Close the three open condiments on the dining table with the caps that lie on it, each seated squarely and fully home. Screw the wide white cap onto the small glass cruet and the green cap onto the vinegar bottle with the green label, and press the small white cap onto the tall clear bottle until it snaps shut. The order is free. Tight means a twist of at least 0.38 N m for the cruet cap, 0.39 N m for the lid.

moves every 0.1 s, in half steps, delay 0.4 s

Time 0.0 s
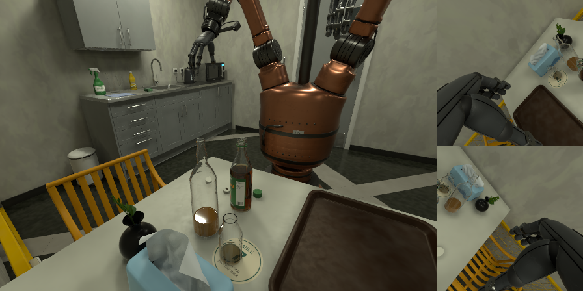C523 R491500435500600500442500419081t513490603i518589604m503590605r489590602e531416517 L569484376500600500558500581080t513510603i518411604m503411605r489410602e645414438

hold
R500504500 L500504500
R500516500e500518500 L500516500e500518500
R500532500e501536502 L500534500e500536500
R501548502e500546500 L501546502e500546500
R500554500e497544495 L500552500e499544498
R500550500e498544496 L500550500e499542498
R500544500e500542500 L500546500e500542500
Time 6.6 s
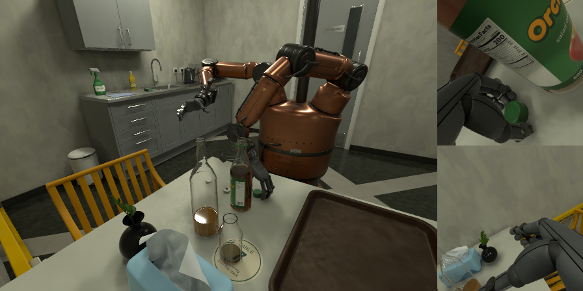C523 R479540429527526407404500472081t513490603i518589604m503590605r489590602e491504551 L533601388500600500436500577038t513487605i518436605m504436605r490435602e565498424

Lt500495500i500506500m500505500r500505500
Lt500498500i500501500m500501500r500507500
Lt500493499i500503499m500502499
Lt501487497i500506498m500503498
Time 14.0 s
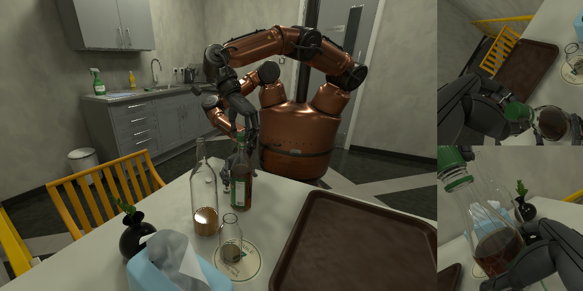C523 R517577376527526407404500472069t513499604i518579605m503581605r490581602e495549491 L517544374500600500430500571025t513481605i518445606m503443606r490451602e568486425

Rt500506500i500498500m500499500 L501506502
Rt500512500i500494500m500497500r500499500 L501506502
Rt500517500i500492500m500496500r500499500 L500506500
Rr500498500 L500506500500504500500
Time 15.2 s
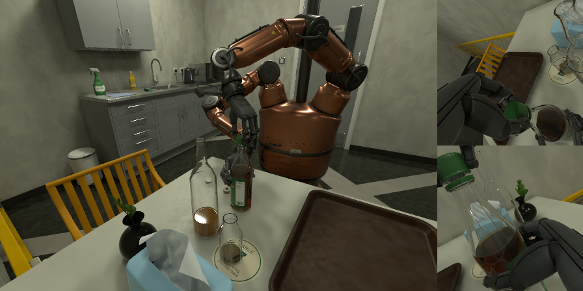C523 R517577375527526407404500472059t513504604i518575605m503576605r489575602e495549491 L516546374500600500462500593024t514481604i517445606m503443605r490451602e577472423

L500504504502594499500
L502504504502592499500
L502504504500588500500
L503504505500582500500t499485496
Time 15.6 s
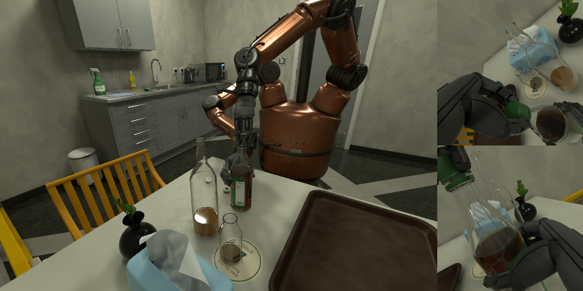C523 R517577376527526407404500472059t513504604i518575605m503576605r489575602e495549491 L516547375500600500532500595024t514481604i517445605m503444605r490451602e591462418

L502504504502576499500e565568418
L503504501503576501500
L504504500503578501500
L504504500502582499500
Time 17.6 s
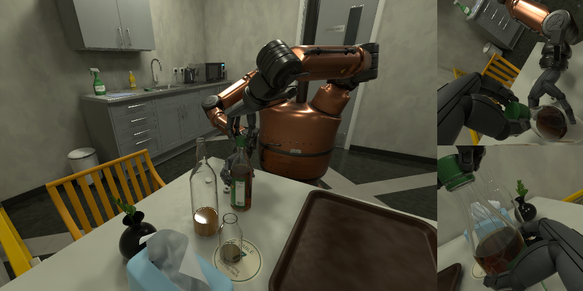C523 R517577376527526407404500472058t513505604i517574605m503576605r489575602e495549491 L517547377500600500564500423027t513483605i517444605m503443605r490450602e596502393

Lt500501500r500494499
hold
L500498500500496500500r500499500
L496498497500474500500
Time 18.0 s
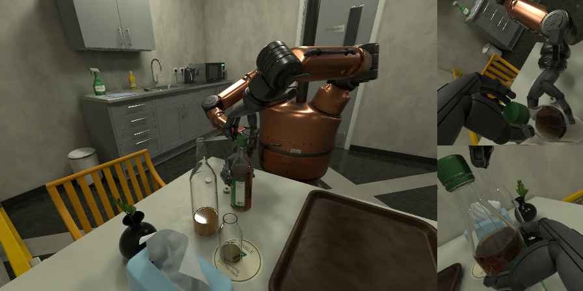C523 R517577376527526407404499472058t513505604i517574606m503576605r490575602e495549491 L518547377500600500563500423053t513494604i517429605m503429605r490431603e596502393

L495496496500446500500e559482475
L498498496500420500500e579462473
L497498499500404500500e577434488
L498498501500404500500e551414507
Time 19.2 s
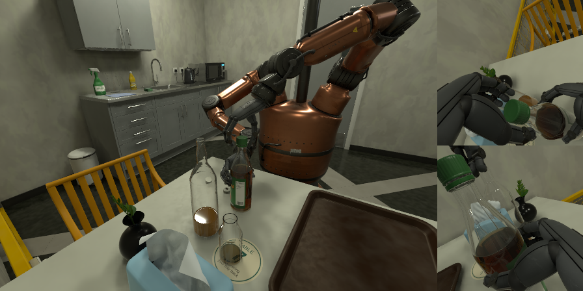C523 R517577376527526407404499472058t513505604i517574606m503576605r490575602e495549491 L517547376501600500593499536054t513494604i518428605m503427605r490427602e607467402

L501498497500392500500
L500500500499394498500
L501502502499410498500
L501502502499438498500
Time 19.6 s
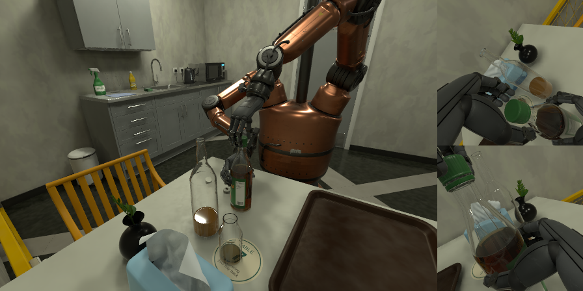C523 R517577376527526407404499472058t513505604i517574606m503576605r490575602e495549491 L517547375500600501555499584054t513494604i518428605m503427605r490427602e593461417

L501502502502468499500
L501502502
hold
hold
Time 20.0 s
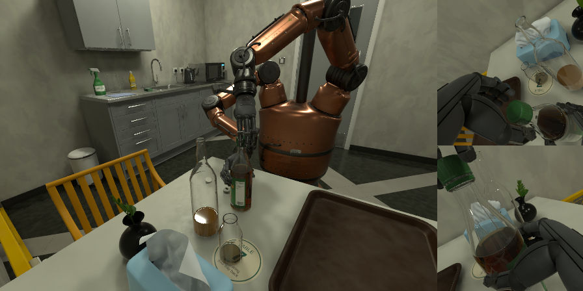C523 R517577376527526407404499472058t513505604i517574606m503576605r490575602e495549491 L517546375499600500488500599054t513494604i518428605m503427605r490427602e580467423

Lt500495500i500505500m500505500r500505500
L498498501
Lt500495500i500505500m500505500r500505500
Lt500495500i500505500m500505500r500505500
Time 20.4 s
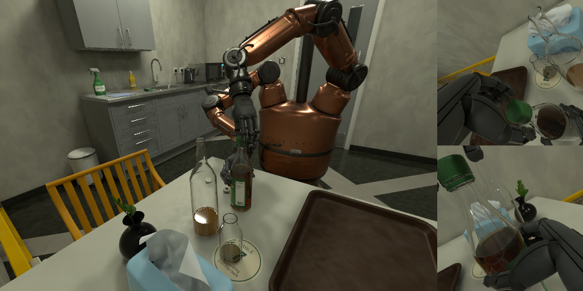C523 R517577376527526407404499472058t513505604i517574606m503576605r490575602e495549491 L517546375500600501480499598054t513494604i518428605m503427605r490427602e579469423

Lt500496500i500505500m500505500r500505500
Lt500496500i500505500m500505500r500505500
Lt500496500i500505500m500505500r500505500
Lt500496500i500506500m500505500r500505500
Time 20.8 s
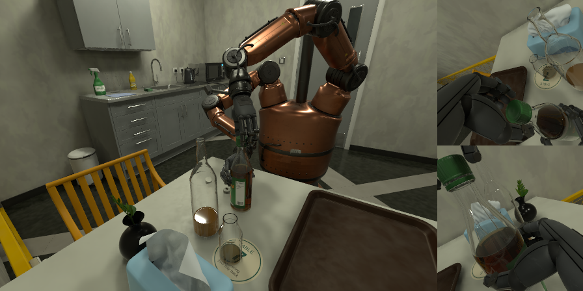C523 R517577376527526407404499472058t513505604i517574606m503576605r490575602e495549491 L517546375500600501480499598044t513489604i518433605m503432605r490432602e579469424

Lt500496500i500506500m500505500r500505500
L500500500500504500500t500496500i500506500m500505500r500505500
L501500502500524500500t500496500i500501500m500505500r500505500
L501500502500548500500t500499500i500502500m500501500r500506500e535474486
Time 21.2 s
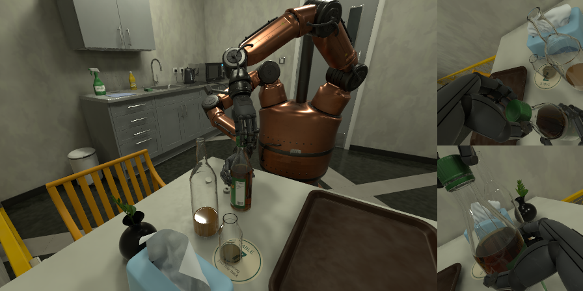C523 R517577376527526407404499472058t513505604i517574606m503576605r490575602e495549491 L517546375500600501480499598033t513485604i518440605m503439605r490439602e579469424

L501500502500572500500t500487497i499508497m501503498r500505500e550468475
L501502502500588500500t501476493i499515495m501506497e561468470
L499502503500594500500t502469488i499519493m501509496e564476463
L499500503500594500500t501471489e566492453
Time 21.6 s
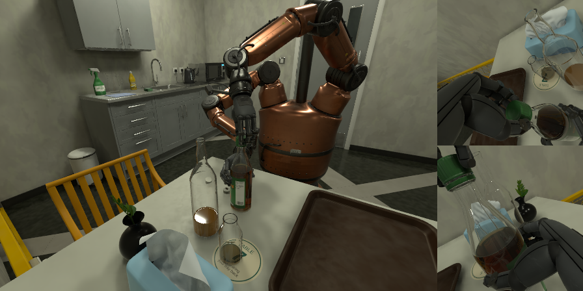C523 R517577376527526407404499472058t513505604i517574606m503576605r490575602e495549491 L517546375500600501492499600027t514482605i518442606m503443606r490445602e583466422

L499500503501588502500t501471489i500520493m500510497r500501500
L501502502501582502500
L501502502500576500500
L500502500500576500500
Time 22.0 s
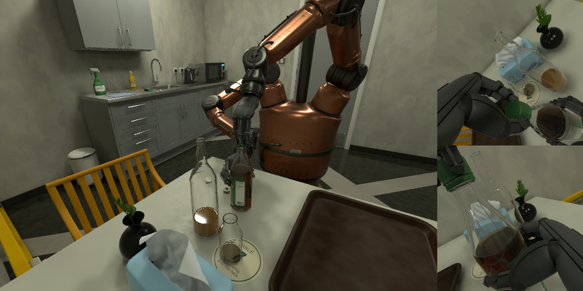C523 R517577376527526407404499472058t513505604i517574606m503576605r490575602e495549491 L516547376501600500553499585023t514479604i517444605m504443605r490449602e596461414

L500502500502576499500
L502502499503572501500
L503502501503562501500t494472489
L502502504500554500500
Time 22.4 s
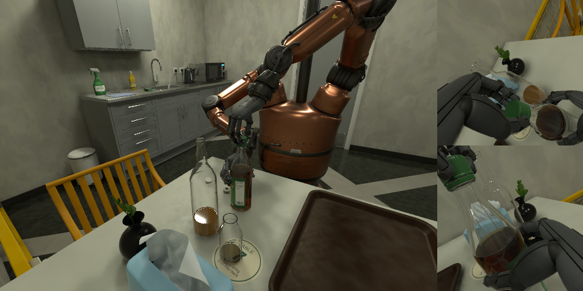C523 R517577376527526407404499472058t513505604i517574606m503576605r490575602e495549491 L516547376501600499591500541022t516479604i519445605m503444605r490450602e608470400

L502502504500548500500t489473489
L501502502502546499500t487473489
Rt500534494i500481498r499495500 L503502501502542499500
L502502504500528500500t484473489i498521492
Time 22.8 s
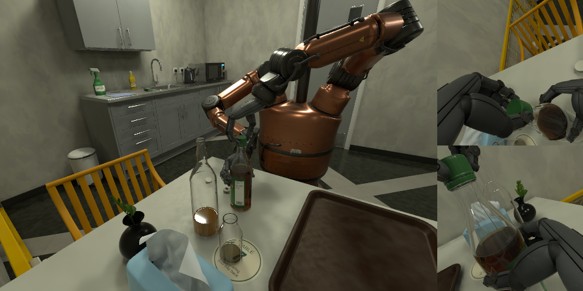C523 R517577376526526407404499473058t513505604i517574606m503576605r490575602e495549491 L516547376500600500600500494020t523478604i519444605m502446605r490450602e613486391

hold
Lt482473488
hold
Lt489479493i501517495m501506498
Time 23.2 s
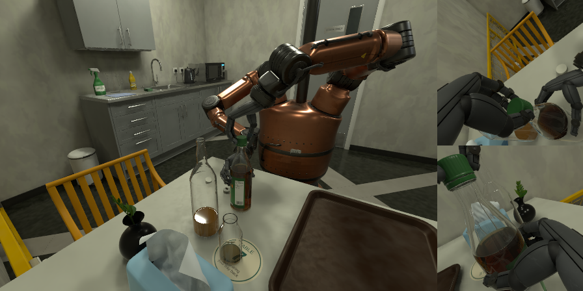C523 R517577376526526407404499473058t513504604i517574605m503576605r489575602e495549491 L517547376500600500594500465019t524477604i518443606m502447604r490450602e611494389

L500500500t496493499i501506499m501503499
L501498502t501501500i501499500m500500499r500499500
L501496502t501503500i501497500m500497500r500496500
L500494500t500505500i500495500m500495500r500494500
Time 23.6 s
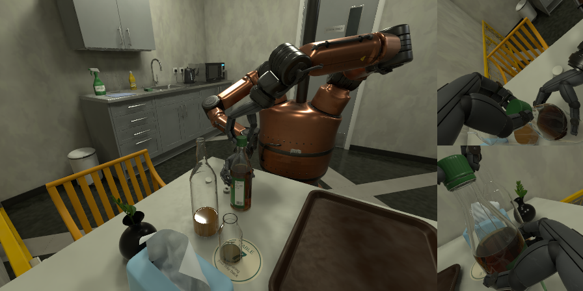C523 R517577376526526407404499473058t513505604i517574605m503576605r489575602e495549491 L517547376500600500593500463020t522477604i515443605m502446605r490450602e611494389

L500482500t494517500i500484499m500486500r500481500e498500501
L498472501t491518500i501484499m501481500r500482501e498494501
L500464500t491513500e497488504
L500462500t494505500i502495500m501492500r500490499
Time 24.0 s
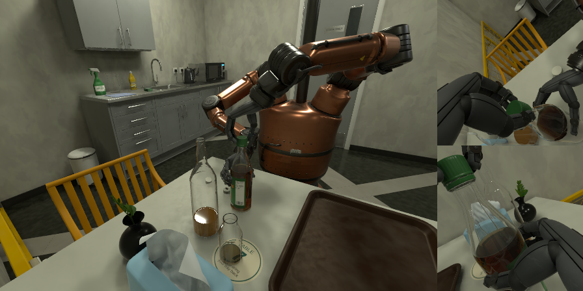C523 R517577375527526407404499472058t513505604i517574605m503576605r489575602e495549491 L517546376500600500593500462025t524480604i516441606m502444605r490448602e610494389

L503476501r500494499
Lt498500500
hold
hold
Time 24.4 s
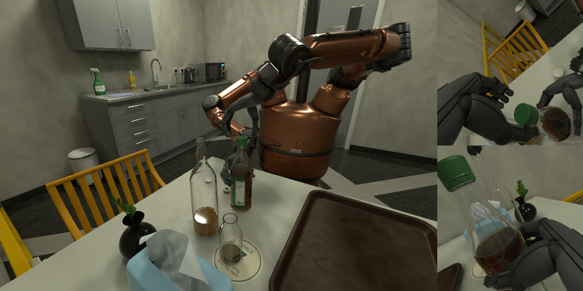C523 R517577375527526407404500472058t513505604i518574605m503576605r489575602e495549491 L517541376500600500593500462059t516497604i516425605m502425605r490429603e610492390

R499498503t500518499i500491500m500494500r501497500 L502500495503496501500t499511500i500490500m501489500r500489500
Rt501500500i500499500m500499500r500499500 L502502487507488505500t500513499i500487499m501486500r500487500
R499498503t500498500i500502500m500502500r500502500 L503514476514476513500r500489500
Rt500497500i500504500m500504500r500505500 L506530465522464520500t500505499m500495500r500495500
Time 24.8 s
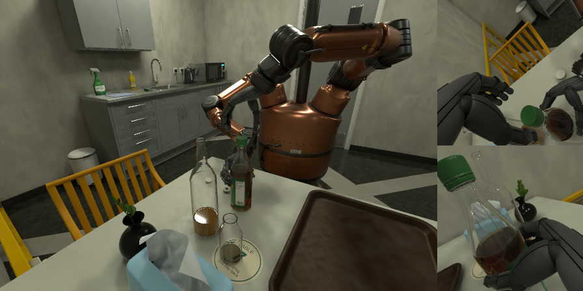C523 R517577376527526407404500472058t512505604i517574605m503576605r489575602e495549491 L517538376500600500593500462060t513497604i517424605m503424605r490424602e610491390

R499498507t500490500i500510500m500511500r500510500 L509550454529450525500
R498496513t500485497i500512499m500513500r500514500 L512562446534440529500
R493490524t500489498i500508499m500509500r500510500 L514566445536438533500
R490486540t500496499i500505499 L515562449537436535500
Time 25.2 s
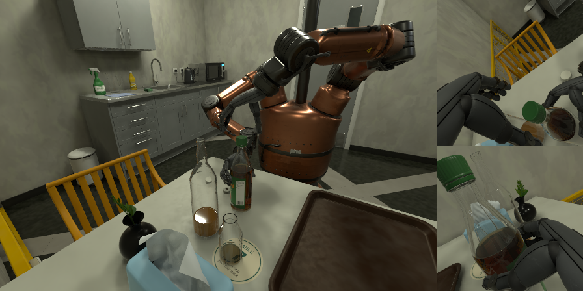C523 R517577376527526407404500472063t513501604i518576605m503577605r489576602e494549491 L517541373493600507596509474080t513509604i518412604m504411605r489411602e616495387

R480484556502496504500 L512556455537436535500
R476484565502490508500t500502501i500501500 L510554460538438532500
R472492563508480519500 L510554460538436532500
R475500550513468529500 L509554461536436533500
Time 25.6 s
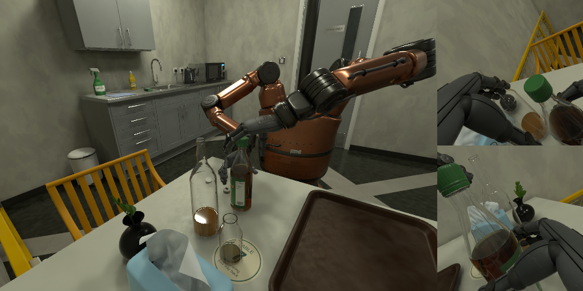C523 R516575380527526407404500472081t513488602i518588605m503589605r489589602e492547496 L518553362465591523593530522080t513511603i518411604m503410605r489410602e629506384

R472508538519456540500 L509556461536436533500
R472516529523448547500 L508558460536436533500
R471520522523446551500 L508560460536436533500
R474518519523444551500 L508562460536436533500
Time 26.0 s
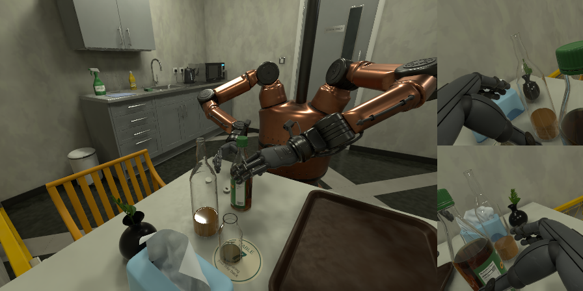C523 R511573393534533412408492462081t512489603i518589604m503590605r489590602e486536509 L520564353434572522562536569080t513511603i518411604m503410605r489410602e634516383

R476516519525444550500 L509556461534442529500
R478516519525444550500 L506550465530448527500
R479518520525444550500 L505536475521460518500
R479520520523444551500 L503524485514474513500
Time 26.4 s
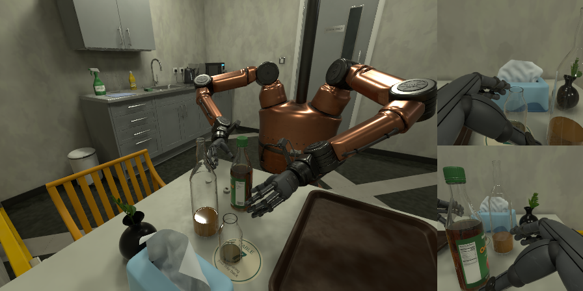C523 R505578399547560435436472429081t512490603i518589604m503590605r489590602e483521513 L521577344413549502515522596080t513511603i518411604m503410605r489410602e632533386

R477520521523444551500 L501510490506486508500
R478522523525446550500
R477522526523448547500 L498498501
R479522525520454541500
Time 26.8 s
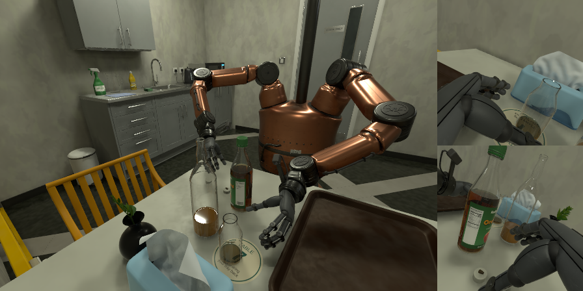C523 R500583404539586467482472406081t512490603i518589604m503590605r489590602e482517511 L522586336409536479479502598080t513511603i518411604m503410605r489410602e627544390

R485518519515466533500
R491512512510478522500
hold
R499500503502498504500
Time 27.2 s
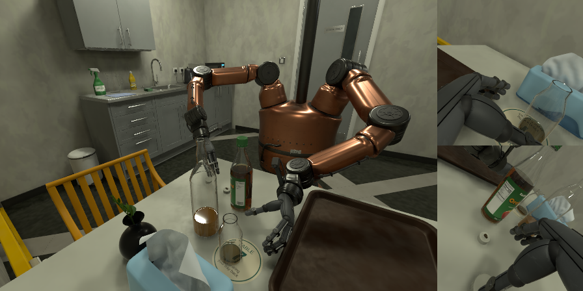C523 R494588410513599493528489405081t512490603i518589604m503590605r489590602e483513505 L522587336409534476475500597080t513511603i518411604m503410605r489410602e626545390

hold
R502498499500500500500
R500502500t500505501i500495501m500494500r501494500 L500500500
R499510498t500512501i500488501m500488500r501488500 L491502496
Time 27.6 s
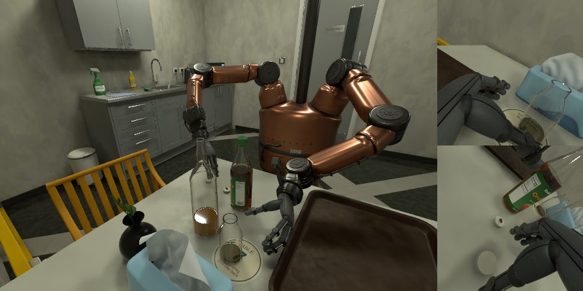C523 R492590413500600500541500409081t512490603i518589604m503590605r489590602e483511503 L522587336409534476475500597080t513511603i518411604m503410605r489410602e626545390

R499520498t500513501i500487501m500488500r500488500 L478506493
R501532497i500496500m500490500r500495500 L462512489
R501540497t500505499i500496500m500495500r500495500 L450516484
R499538498t500496499m500499500r500497500 L448516487
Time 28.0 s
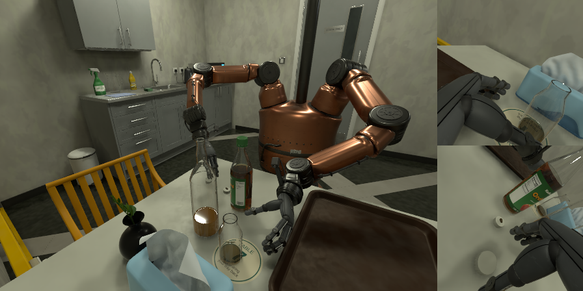C523 R492591413500600500542500409081t512492604i518586605m503586605r490586602e483512503 L522587335409534476475500597080t513511603i518411604m503410605r489410602e625545390

R500530500t501509501i500489500m500495500 L456514490
R500518500t500504500i500498500m500498500 L470510491
R501510502t501517499i500494500m500495499 L482506496
R501504502t500496499i500504500m500502500 L492502498
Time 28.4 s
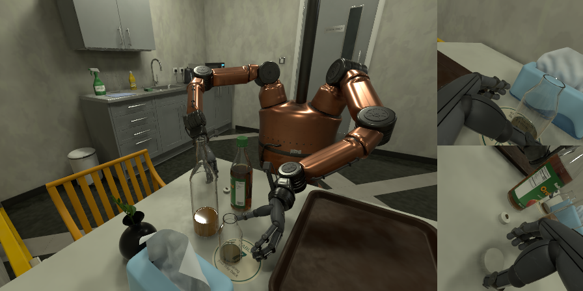C523 R492598412500600500542500409059t512504605i518576606m503575605r490576602e484517501 L513589333409534477475500597080t513511603i518411604m503410605r489410602e613546393

hold
Rt500491499
Rt500493499i500502500
Rt500503500i500497500m500495500r500495500 Lt500495501i500507501m500505500r500505500
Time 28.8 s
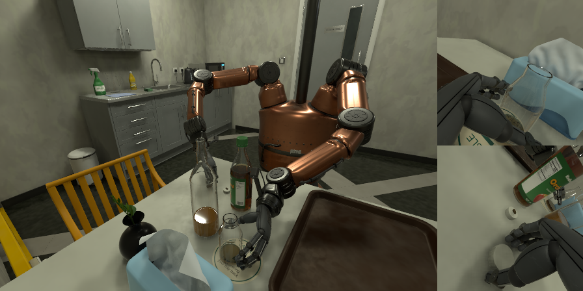C523 R492602412500600500542500409046t513511605i518569606m503571605r490575602e484519500 L507592331409534477475500597080t513511603i518411604m503410605r489410602e606547396

Rt500506500 Li500509501
R500500500r500495500 L500498500t500492501m500505500
Rt500505500i500496500m500495500r500495500 Lt500493500i500506500m500505500r500504500
Rt500505500m500495500r500495500 Lt500494500i500506500m500505500r500504500
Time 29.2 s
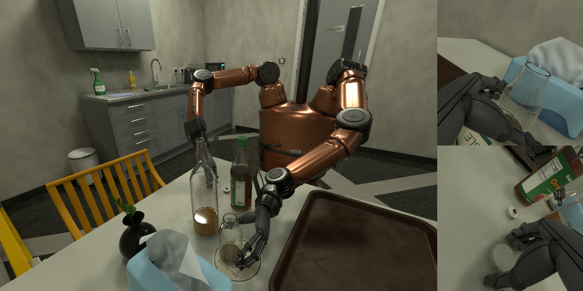C523 R492602412500600500542500409058t513503604i518573606m503573605r490575602e484519501 L507592331409534477475500597080t513510603i518411604m503411605r489410602e606547396

Rt500505500i500496500m500495500r500495500 Lt500495500i500506500m500505500r500504500
Rt500504500i500496500m500495500r500495500 Lt500494500i500506500m500505500r500504500
Rt500504500i500495500m500495500r500495500 Lt500494500i500506500m500505500r500504500
Rt500504500i500495500m500495500r500495500 Lt500495500i500506500m500505500r500504500
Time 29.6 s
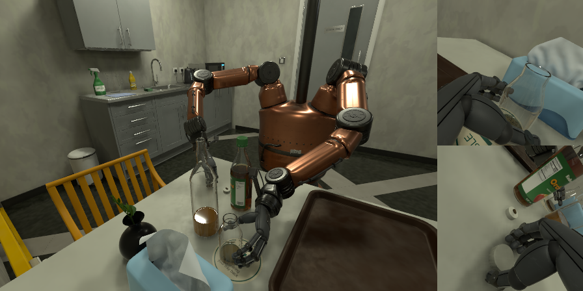C523 R492602412500600500542500409046t513510604i518570606m503567605r490568602e484519500 L507592331409534476475500597069t513501604i517422605m504418605r490417603e606547396

Rt500504500i500495500m500495500r500495500 Lt500495500i500505500m500505500r500504500
Rt500499500i500494500m500501500r500495500 Lt500495500i501500500m500505500r500504500
Ri500494500m500501500r500495500 Lt499500500i500499500m500505500r500504500
Ri500493500r500495500 Lt500501500m500505500r500504500
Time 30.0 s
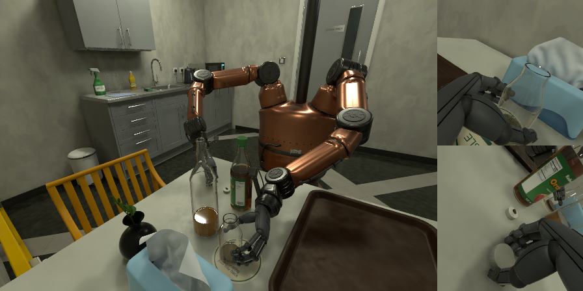C523 R492602412500600500542500409037t513515604i518566606m503561605r490562602e484519500 L507592331409534476475500597055t513495604i517429605m504424605r490422602e606547396

Ri500493500r500495500 Lm500505500r500504500
Ri500492500r500495500 L500500500t500494500i500503500m499500500r500508500
Rt500507499i500496498m500498499r499500500 Lt501487500i500506500m500500499
Rt501513498i500494498m500496499r500501500 Lt501482498i500508499m500502499
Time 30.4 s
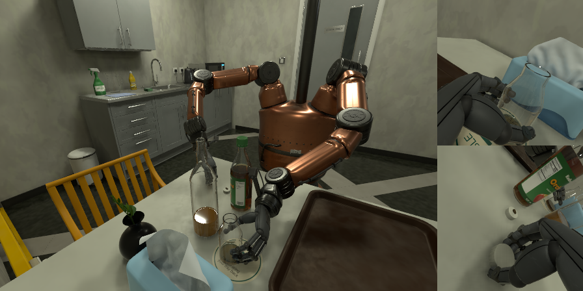C523 R492601412500600500542500409035t513514605i518561606m503561606r490556602e484519500 L507592331409534476475500597051t513493604i518430605m504429605r490427602e606547396

Rt501518497i500493498m500495499r500502500 Lt500484498r500502499
R500502500t501511499i500494499m500498500 Lt500484498i500508499m500504500
Rt501511498i499492498m500497499
Rt501512498
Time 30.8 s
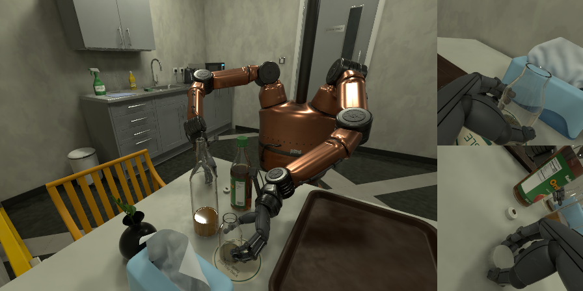C523 R492601412500600500542500409033t513514604i518558606m503560605r489552602e484519501 L507592331409534476475500597049t513492605i518431605m503430605r489432603e606547396

Rt501514497i499491497
hold
Ri500491498 L500498500
Rm500496499 L503494501
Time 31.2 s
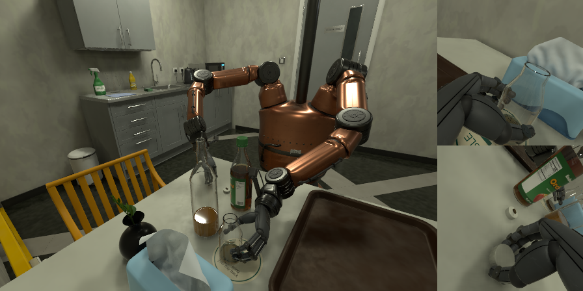C523 R492602412500600500542500409031t513516604i518558606m503560605r489553602e484519501 L507592331409534476475500597047t513491604i518431605m503430605r489431602e606547396

L507484501
L515474503500502500500
L532464505500504500500
L550458509500506500500
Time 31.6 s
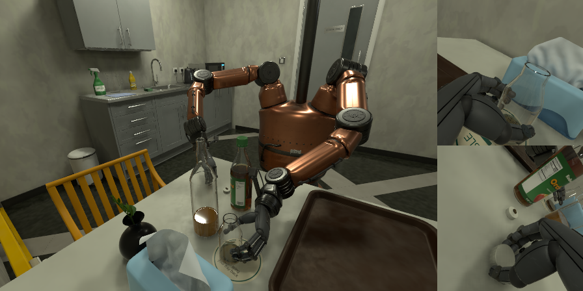C523 R492602412500600500542500409030t513516604i518558605m503560605r489553602e484519501 L507592331409534476475500597047t513491604i518431605m503430605r489431602e606547396

L567460519500506500500
R502498499 L572466529500508500500
R502486499500498500500 L575478542500510500500
R506468499498496501500t501511498i499492498m501497499 L574486553500512500500e597490498
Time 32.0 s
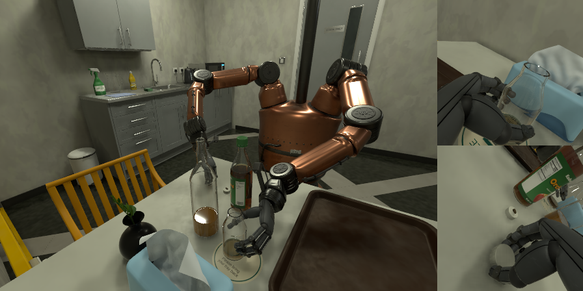C523 R492602412500600500542500409030t513516604i518558605m503559605r489553602e484519501 L512586332409534478476500597047t513491604i518431605m503430605r489431602e617542391

R516448500496490502500t501509498i499493498 L572490561500512500500t499485498e593496504
R530432500495484503500 L569492565500512500500e587496510
R543424500493476504500 L558500569500512500500
R553416497491468505500t501510499 L546502573500512500500
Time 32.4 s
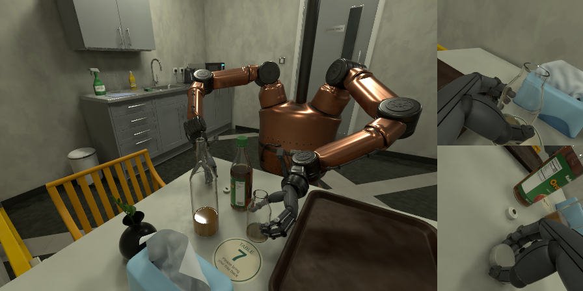C523 R492600412500600500542500409030t513516604i518558606m503560605r489553602e484517501 L527580339408534483482500598047t513491604i518431605m503430605r489431602e638538387

R565420494491466505500 L531512579501510502500
R574426490491466505500 L517516582501508502500
R582436483491466505500e505478484 L507520585500506500500t502485498
R586442479491468505500e507484471 L500522589500506500500
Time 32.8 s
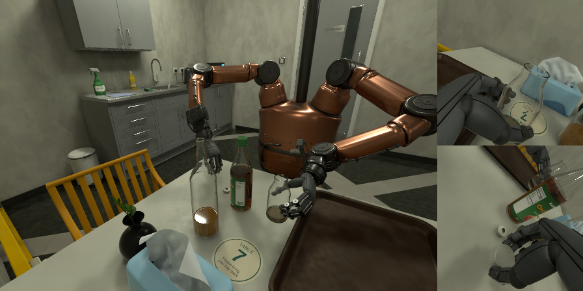C523 R499585412498600495555497416031t513515604i518558605m504559605r489553602e483508503 L541579354407535491491500600047t511491604i518431605m503430605r489431602e654537390

R591454474491470505500 L500522589500506500500
R589464471491472505500 L501522586500506500500
R582480467493474504500 L500522572500506500500
R575492466494478501500 L500524559e501536518
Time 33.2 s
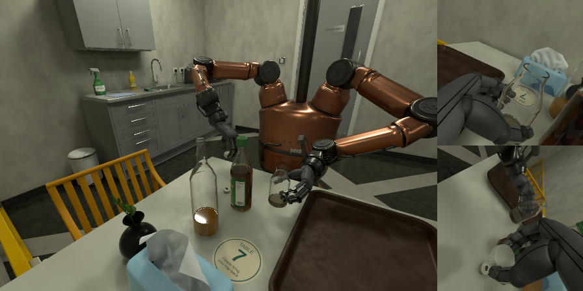C523 R515570409496599488574495433031t513515605i518558605m504559605r489553602e484502500 L544583372406534496496500600047t512491604i518431605m503430605r489431602e658543393

R560502468494484501500 L499522537500504500500
R550506471496488502500 L500518521
R534508479496492502500 L499512507
R524506485498494501500 L499508503
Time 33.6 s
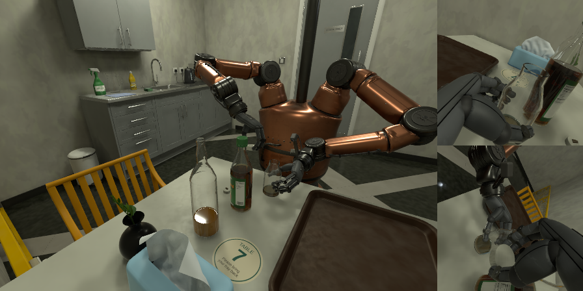C523 R534564402496598481586494450031t513515605i518558605m504559605r489553602e488501488 L544588389406534500500500600047t512491604i518431605m503430605r489431602e657551397

R512502493 L501504502
L501502502
hold
hold
